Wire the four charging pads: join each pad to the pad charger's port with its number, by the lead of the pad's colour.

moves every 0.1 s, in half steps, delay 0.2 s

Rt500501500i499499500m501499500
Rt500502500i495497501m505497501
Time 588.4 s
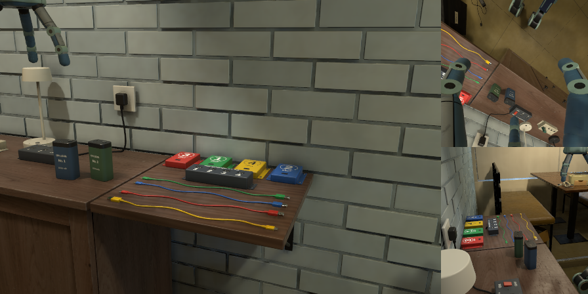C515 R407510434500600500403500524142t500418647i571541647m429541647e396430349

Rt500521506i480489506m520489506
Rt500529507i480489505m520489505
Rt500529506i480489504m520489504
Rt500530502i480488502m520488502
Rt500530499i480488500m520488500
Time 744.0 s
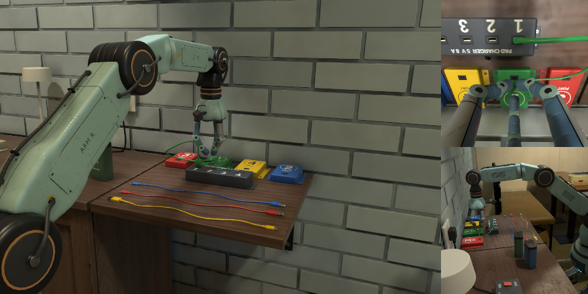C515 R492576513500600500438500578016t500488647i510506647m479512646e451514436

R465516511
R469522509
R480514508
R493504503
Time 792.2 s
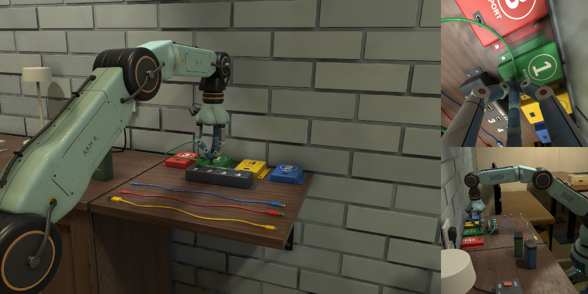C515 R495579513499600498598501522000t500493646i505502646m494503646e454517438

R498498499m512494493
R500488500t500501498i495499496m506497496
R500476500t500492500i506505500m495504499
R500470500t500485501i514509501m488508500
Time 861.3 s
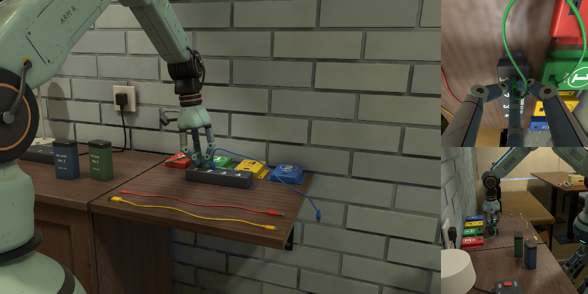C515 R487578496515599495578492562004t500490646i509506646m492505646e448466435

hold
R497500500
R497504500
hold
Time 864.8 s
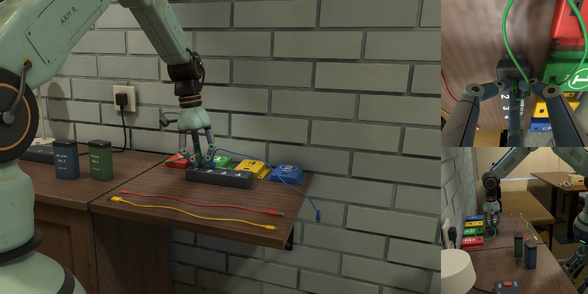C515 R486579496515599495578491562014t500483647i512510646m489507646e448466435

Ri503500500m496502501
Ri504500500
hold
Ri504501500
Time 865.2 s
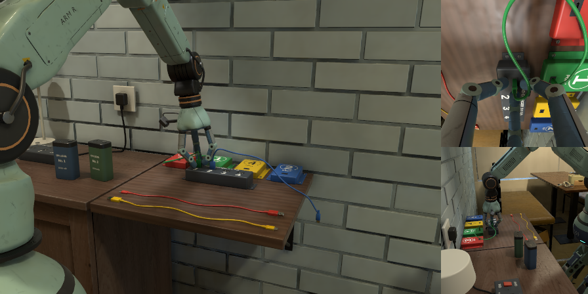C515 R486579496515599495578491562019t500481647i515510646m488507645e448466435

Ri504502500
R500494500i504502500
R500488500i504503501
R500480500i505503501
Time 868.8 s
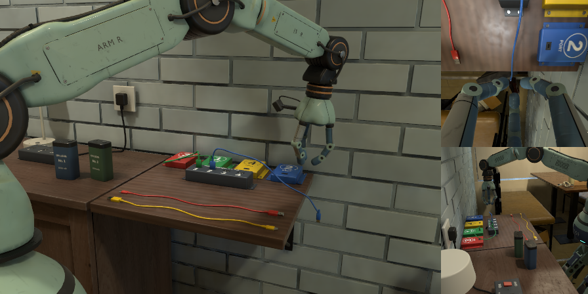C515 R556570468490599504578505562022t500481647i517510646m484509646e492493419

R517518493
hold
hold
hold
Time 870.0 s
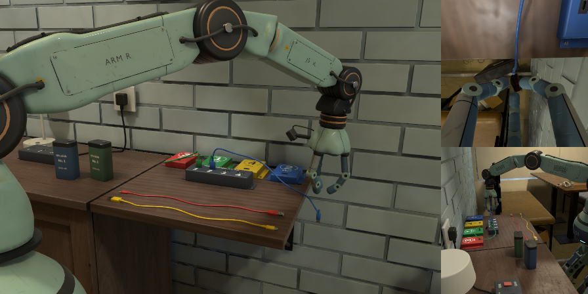C515 R562587463496600502580502560021t500481647i516509646m484509646e494498419

R497544500
R497538500
R499530502
R500522500
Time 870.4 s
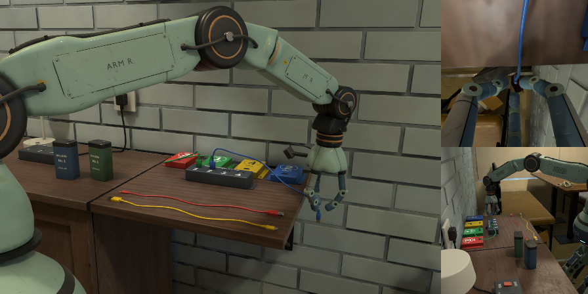C515 R561597462496600501581502559021t500481647i516509646m484509646e495502420

R500512500
R500504500
hold
hold
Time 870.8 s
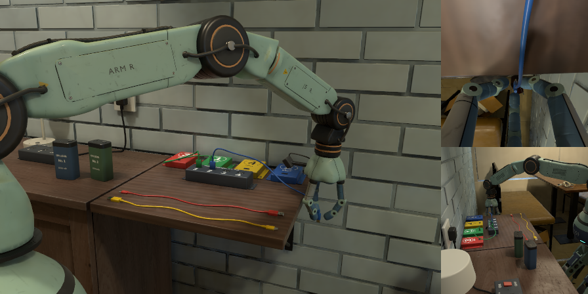C515 R561601462497600501581502559021t500481647i516509646m484509646e495504420

Rt500506500i496498500m504497500
R500498503
Rt500506500i496498500m504497500
Rt500506500i496498500m504498500
Rt500506500i496498500m504498500
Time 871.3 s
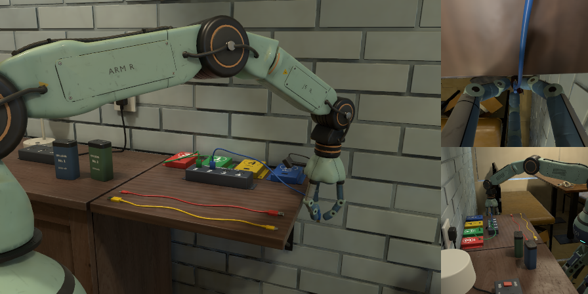C515 R561601463497600502581502559013t500486647i513507647m487507647e495505420

Rt500506500i496498500m504498500
Rt500502499i499499499m501499499
Rt500504497i495496497m505497497
Rt500507495i491494494m509494494
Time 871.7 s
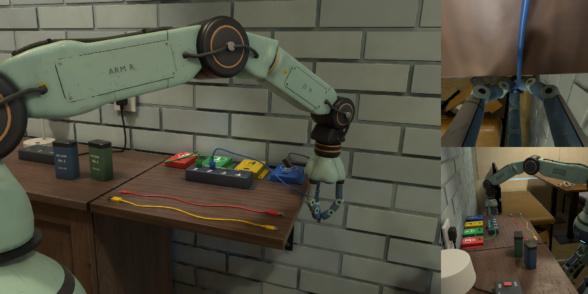C515 R561601463497600502581502559007t500491648i511507648m490506647e495505420

Rm509495495
Rm508495496
hold
hold
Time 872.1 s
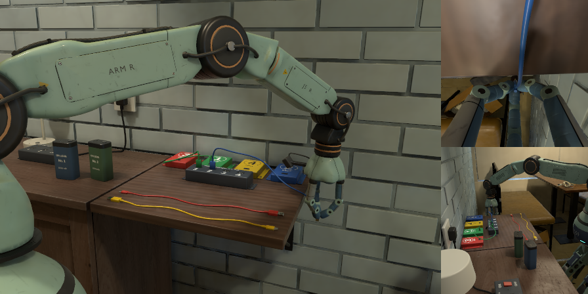C515 R561601463497600502581502559001t500492646i508507646m495503644e495505420

hold
hold
hold
hold
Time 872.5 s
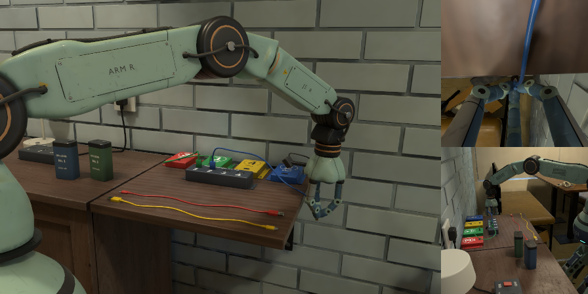C515 R561601463497600502581502559000t500493645i507506645m497502643e495505420

hold
hold
hold
Rt500507497i492493495m505497497
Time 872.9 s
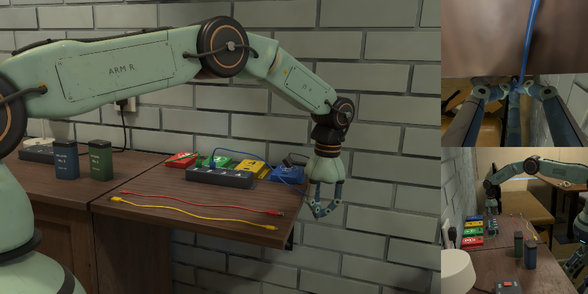C515 R561601463497600502581502559000t500494645i506506645m497501643e495505420

Rt500509495i490492493m507496494
Rt500509495i489492493m508496494
Rt500509495
hold
hold
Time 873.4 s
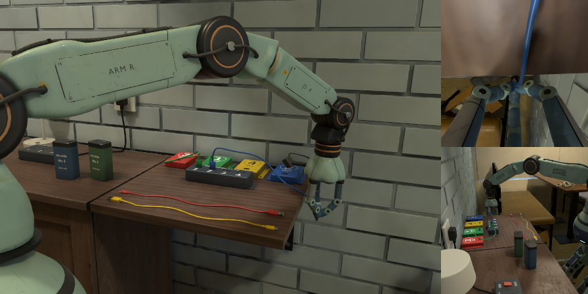C515 R561601463497600502581502559000t500495645i505506644m498502643e495505420

R501488498i490491493
R502474497
R501458496
R497448493
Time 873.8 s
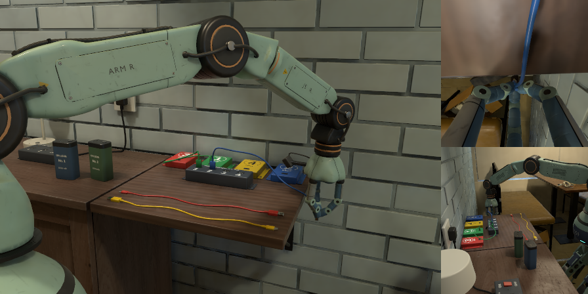C515 R561599463497600502581502559000t500495645i505506645m498502643e495503420

R493440493
R486440495
R480442498
R474448496
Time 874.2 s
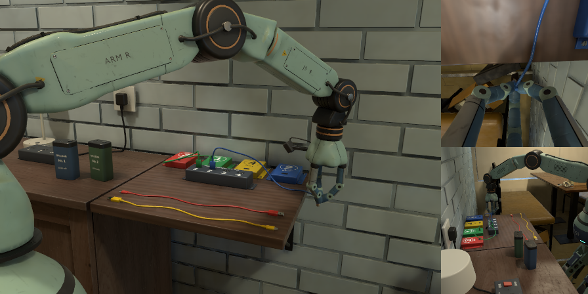C515 R560588461497600502581501559000t500495645i505506645m498502643e492492418

R467454494
R461464492
R452472488
R443476483
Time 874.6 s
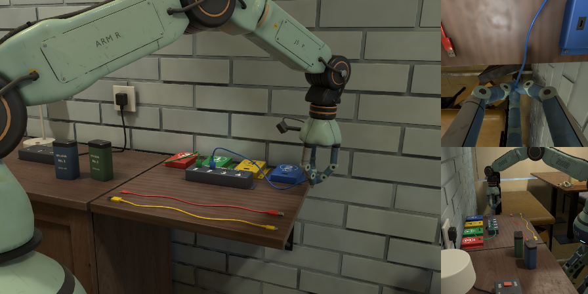C515 R554577460497600502581501559000t500495645i505506645m498502643e486480417

R441480487
R444484492
R458492504502498501500
R470498518506496502500
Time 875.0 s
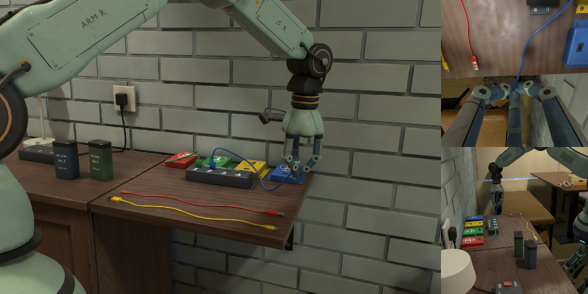C515 R542572457497600502581501559000t500495645i505506645m498502643e478468415

R480502538510496503500
R489502556513496502500
R498504568513494502500
R505508568512494504500
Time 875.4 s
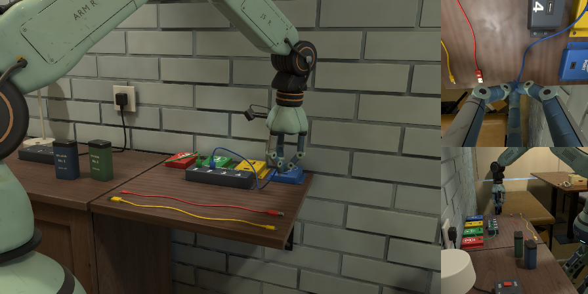C515 R536571463496600507579498561000t500495645i505506645m498502643e475467417

R511510560509496501500
R515510555
R520512551503500500500
R524514549
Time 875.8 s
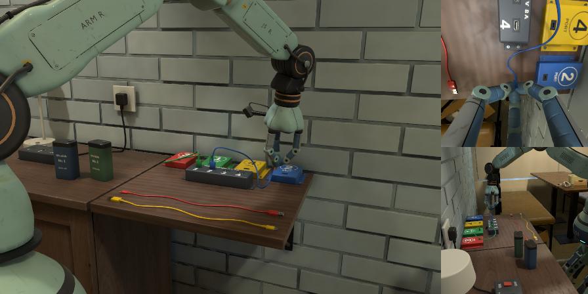C515 R537573477494599514577495564000t500495645i505506645m498502643e478475422

R526514543
R527512537
R525510530
R519508521
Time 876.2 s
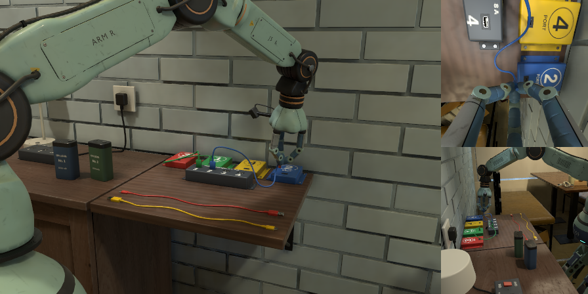C515 R542576488494599515577495564000t500495645i505506645m498502643e483488426

R510506510
hold
hold
R500504500503500500500
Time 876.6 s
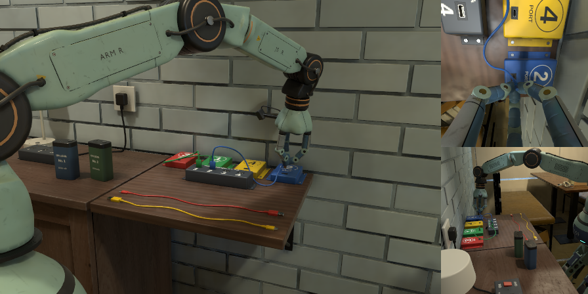C515 R546577492494599515577495564000t500495645i505506645m498502643e485494428

R500508500504500498500
R500510500504500498500
R500510500504498498500
R500510500
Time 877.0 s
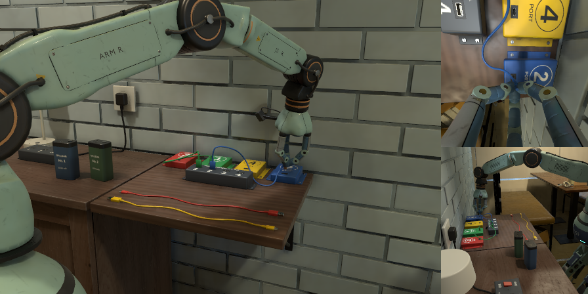C515 R546578492495598517577493564000t500495645i505506645m498502643e485493427

R499510502503500500500
R499508502503500500500
R500502500
hold
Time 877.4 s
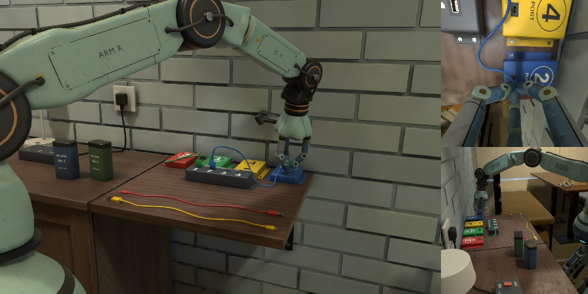C515 R546580492496598519576491564000t500495645i505506645m498502643e485492427

hold
R500500497
hold
R500500497
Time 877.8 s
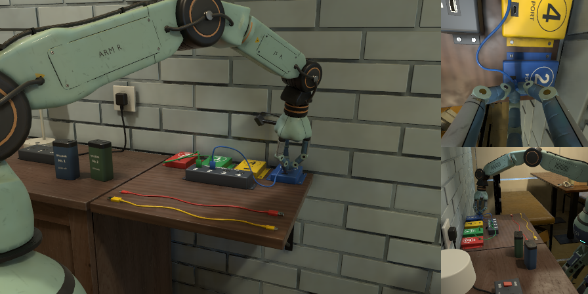C515 R546580492496598519576491564000t500495645i505506645m498502643e485492427

hold
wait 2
R500502500
R499504502
hold
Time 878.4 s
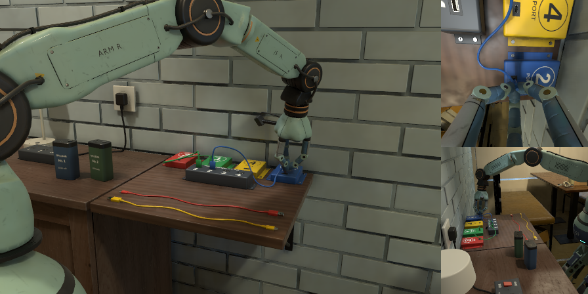C515 R546580491496598519576491564000t500495645i505506645m498502643e484492427

R500502500
hold
hold
R500502500
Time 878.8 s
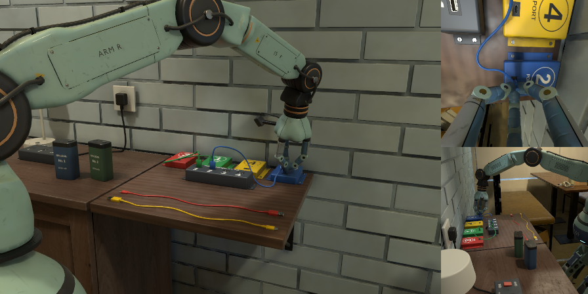C515 R545581491496598519576491564000t500495644i505506645m498501643e484492427

R500504500
hold
R500506500
R501506498
R501506498
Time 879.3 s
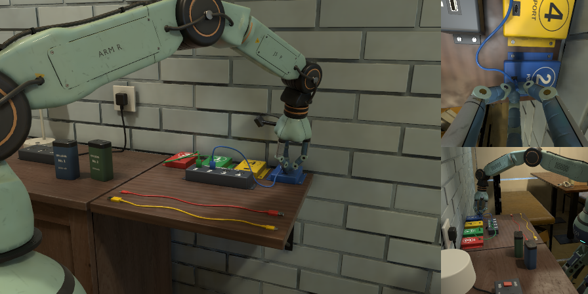C515 R546581491496598519576490564000t500495644i505506645m498501643e485492427

hold
hold
R499504502
hold
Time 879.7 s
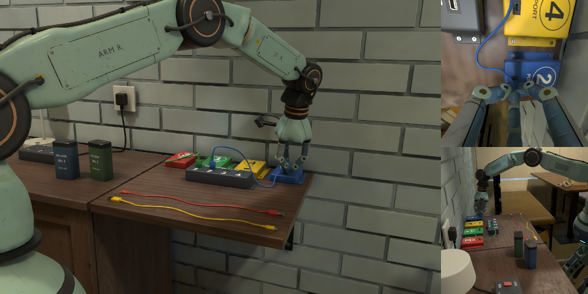C515 R546581491496598520576490564000t500496644i505507645m498501643e485492427

R499506502
R499508502
hold
R499510502
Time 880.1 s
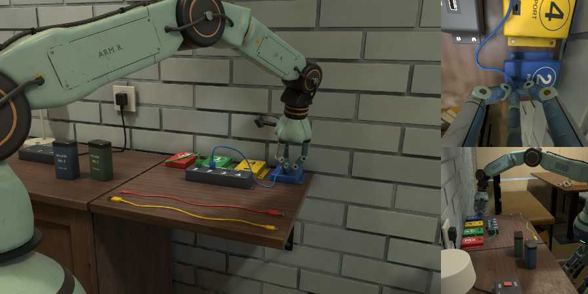C515 R546582491496598519576490564000t500496644i505507645m498501643e485492427

hold
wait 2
R499510502t500509495i488489491m509495494
Rt500510495m510495493
R496512502
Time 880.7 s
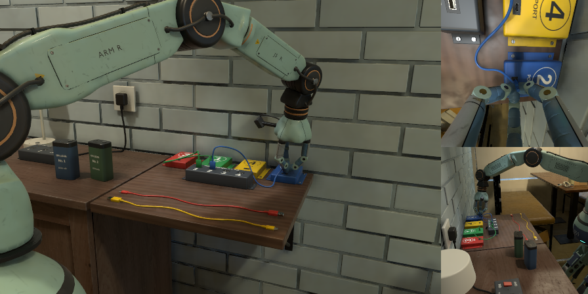C515 R546582491496598519576490564000t500496644i505507645m498501643e485492427

hold
R498512503
Rt500509495i492490493m509495494
Rt500510494i490490492m511494493
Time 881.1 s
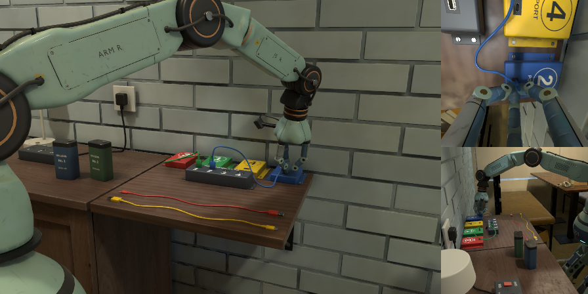C515 R545583492496598519576491564000t500496645i503507644m496502643e485493427

R499506502t500501502i502496503m499501504
hold
Rt500502502i501496502m501500503
Rt500498500i497494500m504498500
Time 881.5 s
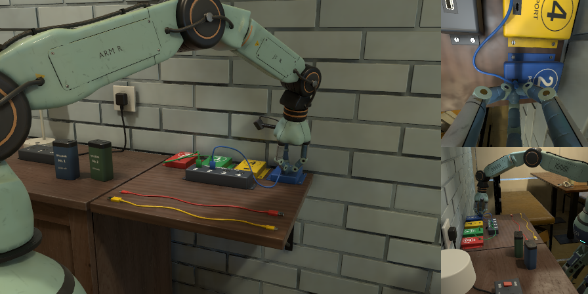C515 R545583492496598519576490564000t500496646i504506646m495503646e485493427

Ri496494499m505497499
R500508500t500504498i496495497m504498497
R501506498t500506497i494495495m506497496
R503502500t500509496i491494493m509496494
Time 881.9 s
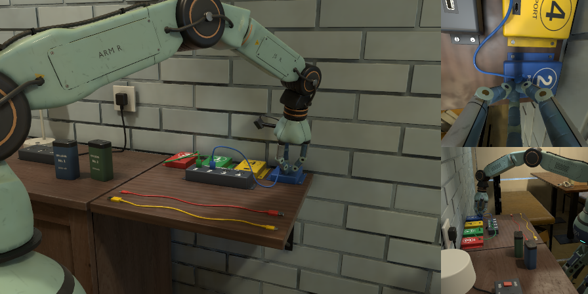C515 R546582492496598520576490564000t500494647i505504649m495502647e485493427

R506500499
R504498498i491493494m510495495
R504496498t500506497i493495495m508496496
R504496498m507496496
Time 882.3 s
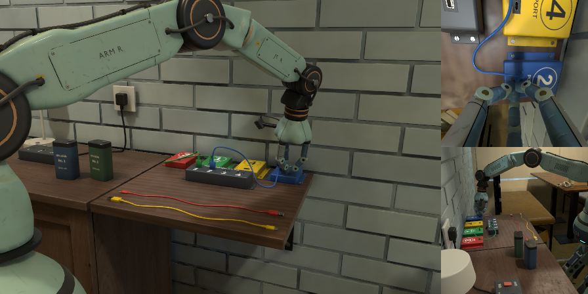C515 R546583491496598519576491564000t500495647i505504647m495502646e485493427

hold
hold
R500498500m508496496
R506494499
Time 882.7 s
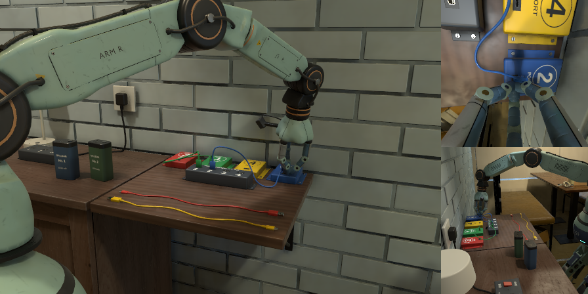C515 R547582491496598519576491564000t500495647i505504647m495502647e485493427

R510492497500502500500
R510488497494510501500i493495496m507496496
R503482500489516502500
R498476503486522502500
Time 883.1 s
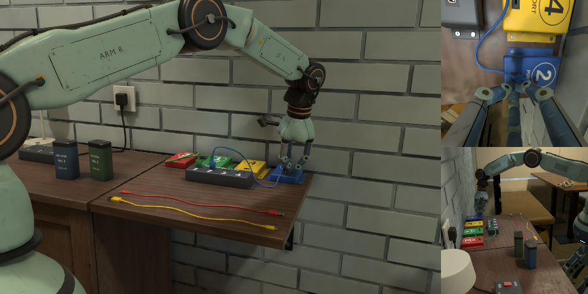C515 R548581490496598519577491563000t500495647i505504647m495502647e486494427

R495474506483524503500t500506497m507497496
R494478508483522503500
R492480511486520502500
R493486510492516501500
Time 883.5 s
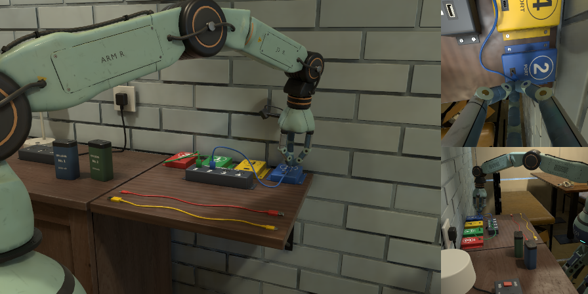C515 R548575491496600508587499550000t500495647i505504647m495502647e486500429

R493490507493512503500
hold
R499500502
hold
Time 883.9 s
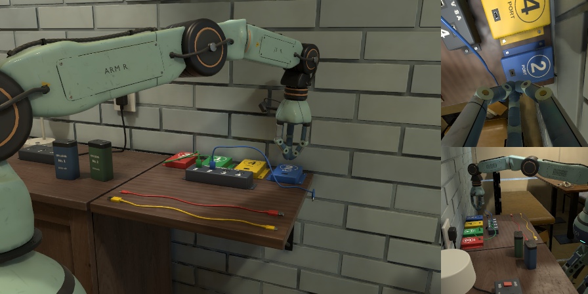C515 R546572493495600502592503540000t500495647i505504647m495502647e486507431

hold
hold
hold
hold
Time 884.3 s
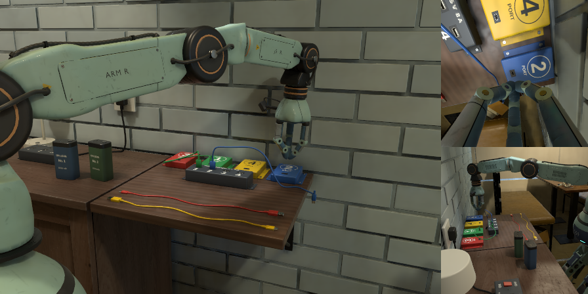C515 R546572493495600502592503540000t500495647i505504647m495502647e486508431

hold
hold
hold
hold
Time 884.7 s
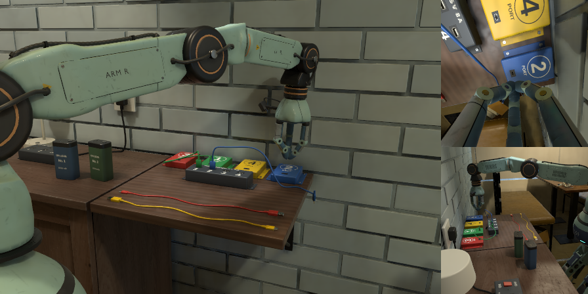C515 R546572493495600502592503540000t500495647i505504647m495502647e486508431

hold
hold
hold
hold
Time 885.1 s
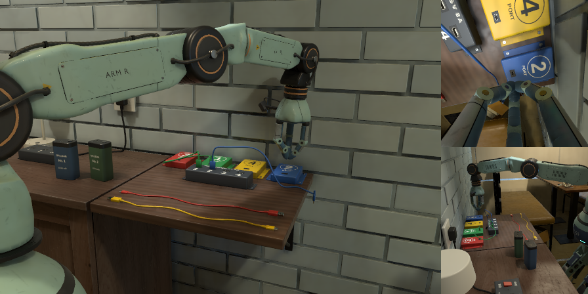C515 R546572493495600502592503540000t500495647i505504647m495502647e486508431

hold
hold
hold
hold
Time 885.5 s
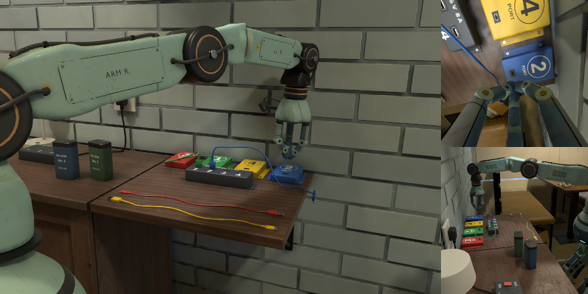C515 R546572493495600502592503540000t500495647i505504647m495502647e486508431

hold
hold
hold
hold
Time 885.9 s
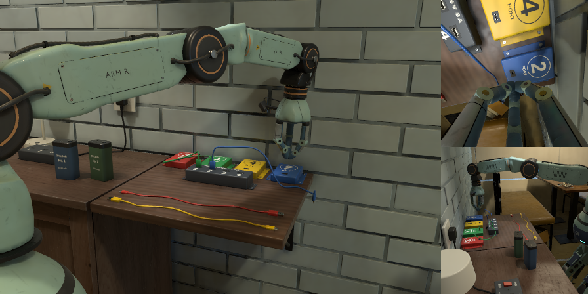C515 R546572493495600502592503540000t500495647i505504647m495502647e486508431

hold
hold
hold
hold
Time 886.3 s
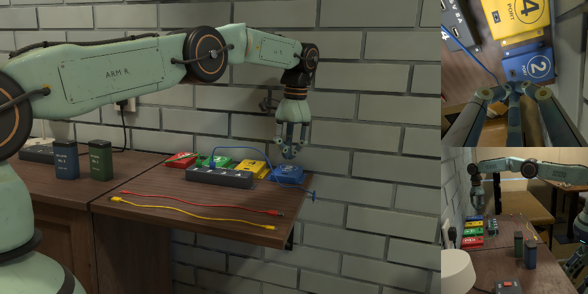C515 R546572493495600502592503540000t500495647i505504647m495502647e486508431

hold
hold
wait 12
R505500486501494498500
R511498471504488495500t500502498i496497497m504498497
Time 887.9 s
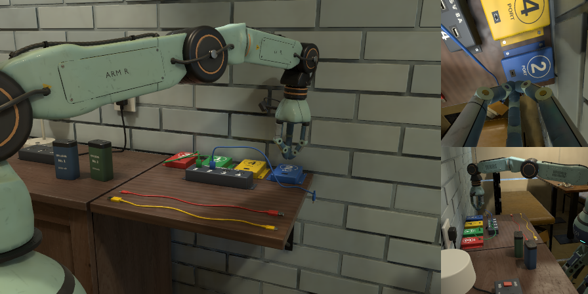C515 R546572493495600502592503540000t500495647i505504647m495502647e486508431

R520498455506482492500t500495499i504501498m496503499
R525500444505476489500t500488500i510505499m490506500
R530500445505474489500t500488500i510505500m490507500
R532502449506474492500m492505501
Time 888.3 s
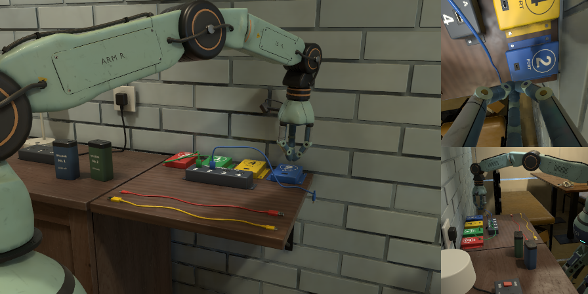C515 R549573485499600505587498550000t500492646i506504646m493503646e485491426

R531510453504484495500
R528518461i502501500
R526520472
R520516480
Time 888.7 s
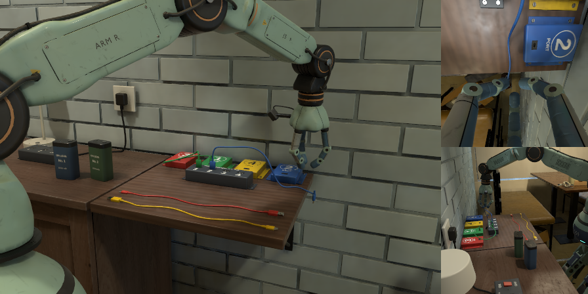C515 R556574475504600509578492562020t500482647i515509647m485509647e487486421

R510510490
hold
hold
hold
